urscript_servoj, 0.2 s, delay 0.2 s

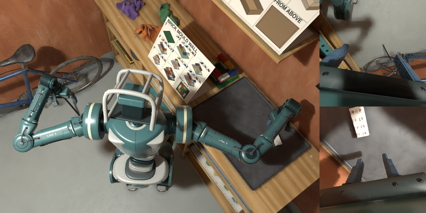R joints 86 121 -74 81 91 -102 -55, 127 -707 84, 1 0 -100, -28 96 -1, 46. L joints 91 115 -62 135 110 -109 23, 200 424 117, 0 0 -100, 0 100 0, 110. Torso joints 255. Base. Camera -377 -117 1320, 42 2 -91, 4 -100 0
servoj([1.4935, 2.1053, -1.2869, 1.4146, 1.5833, -1.7780, -0.9628]) # right
rq_move(149) # right
servoj([1.5819, 2.0078, -1.0906, 2.3536, 1.9270, -1.9111, 0.4060]) # left
rq_move(0) # left
set_torso([0.255])
set_base([0.000, 0.000, 0.0000])

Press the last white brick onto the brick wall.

servoj([1.5046, 2.1607, -1.3459, 1.2844, 1.5597, -1.7353, -1.1153]) # right
servoj([1.5783, 2.0103, -1.0929, 2.3552, 1.9233, -1.9057, 0.4040]) # left
set_torso([0.256])
set_base([0.000, 0.000, 0.0001])
